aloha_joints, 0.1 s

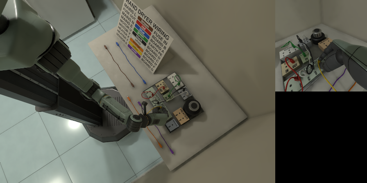R joints 43 -3 111 37 -84 2, 490 -145 933, 16 59 -79, 88 -44 -15, 0, tips 15 44 148, 23 67 151, 8 54 76, -14 52 67. Torso joints 750. Base. Camera 416 -348 2045, -5 28 -96, 99 -9 -8
[0.752, -0.057, 1.929, 0.651, -1.463, 0.043, 0.00, 0.015, 0.044, 0.148, 0.023, 0.067, 0.151, 0.008, 0.054, 0.076, -0.014, 0.052, 0.067, 0.750, 0.000, 0.000, 0.000]

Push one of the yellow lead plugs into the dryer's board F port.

[0.752, -0.063, 1.938, 0.650, -1.464, 0.044, 0.00, 0.023, 0.079, 0.133, 0.029, 0.032, 0.134, 0.008, 0.054, 0.076, -0.014, 0.051, 0.067, 0.750, 0.000, 0.000, 0.000]
